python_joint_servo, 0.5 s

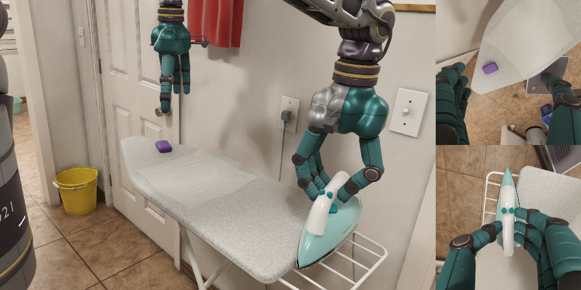R joints -13 73 14 48 -34 71 -114, 855 101 1053, -2 0 -100, -84 54 2, 24, tips 0 -28 232, 37 25 235, 0 25 235, -37 25 235. L joints 10 12 -31 120 -15 37 61, 425 555 1125, 0 0 -100, 0 -100 0, 202, tips 0 120 232, 37 -117 234, 0 -117 234, -37 -117 234. Torso joints 244. Camera 611 -591 1427, -2 92 -38, 100 4 4
right.servo_j([-0.231, 1.272, 0.253, 0.846, -0.602, 1.232, -1.982])
right.gripper.move(0.024)
right.move_thumb(0.000, -0.028, 0.232)
right.move_index(0.037, 0.025, 0.235)
right.move_middle(0.000, 0.025, 0.235)
right.move_ring(-0.037, 0.025, 0.235)
left.servo_j([0.175, 0.209, -0.542, 2.100, -0.263, 0.646, 1.069])
left.gripper.move(0.202)
left.move_thumb(0.000, 0.120, 0.232)
left.move_index(0.037, -0.117, 0.234)
left.move_middle(0.000, -0.117, 0.234)
left.move_ring(-0.037, -0.117, 0.234)
torso.move(0.244)

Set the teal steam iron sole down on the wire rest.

right.servo_j([-0.232, 1.423, 0.218, 0.560, -0.575, 1.305, -1.889])
right.gripper.move(0.009)
right.move_thumb(0.000, -0.009, 0.224)
right.move_index(0.037, 0.015, 0.231)
right.move_middle(0.000, 0.015, 0.231)
right.move_ring(-0.037, 0.015, 0.231)
left.servo_j([0.177, 0.209, -0.542, 2.100, -0.261, 0.648, 1.066])
